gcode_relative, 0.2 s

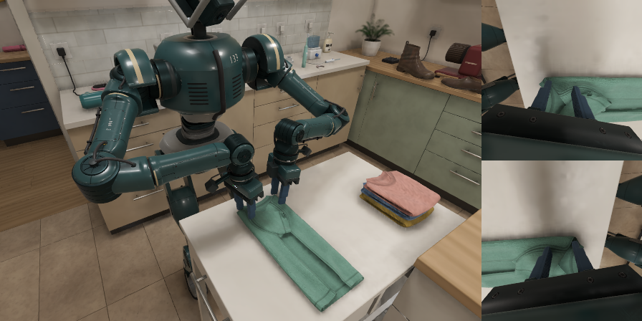R 370 -50 855, 2 10 -100, -99 -15 -4, 40. L 371 65 856, 4 -12 -99, 98 -19 7, 40. Base. Camera 827 -346 1402, -70 43 -57, 52 85 0

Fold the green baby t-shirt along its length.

T1 G91 G1 X0.0 Y1.0 Z-5.8 A-0.6 B0.4 C0.2 S39.6
T2 G91 G1 X-1.2 Y-1.9 Z-6.3 A0.5 B0.2 C0.0 S39.6
